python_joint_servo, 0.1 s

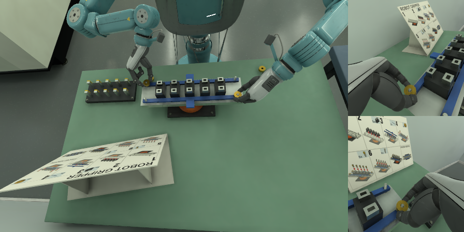R joints 69 48 -71 135 28 -113 138, 481 -221 114, 38 23 -89, 49 -87 -1, 10, tips 13 31 123, 16 65 125, 7 45 63. L joints 76 47 -69 94 91 -51 20, 557 123 114, -23 -44 -87, -88 47 0, 10, tips 16 -29 124, 16 -64 126, 7 -45 62. Torso joints 247. Base. Camera 850 -27 678, -36 -13 -92, -2 99 -13
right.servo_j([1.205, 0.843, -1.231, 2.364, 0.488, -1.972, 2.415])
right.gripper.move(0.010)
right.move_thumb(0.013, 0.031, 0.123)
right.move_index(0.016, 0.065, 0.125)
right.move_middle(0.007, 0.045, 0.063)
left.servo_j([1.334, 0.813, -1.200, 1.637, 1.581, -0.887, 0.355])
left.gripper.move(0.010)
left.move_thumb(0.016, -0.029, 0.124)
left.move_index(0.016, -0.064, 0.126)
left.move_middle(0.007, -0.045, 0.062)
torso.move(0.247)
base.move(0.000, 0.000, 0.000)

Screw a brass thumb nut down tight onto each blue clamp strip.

right.servo_j([1.500, 0.772, -1.533, 2.285, 0.708, -2.013, 2.708])
right.gripper.move(0.000)
right.move_thumb(0.017, 0.046, 0.119)
right.move_index(0.018, 0.046, 0.119)
left.servo_j([1.333, 0.774, -1.182, 1.550, 1.688, -0.945, 0.170])
left.gripper.move(0.000)
left.move_thumb(0.017, -0.046, 0.119)
left.move_index(0.018, -0.045, 0.120)
torso.move(0.248)
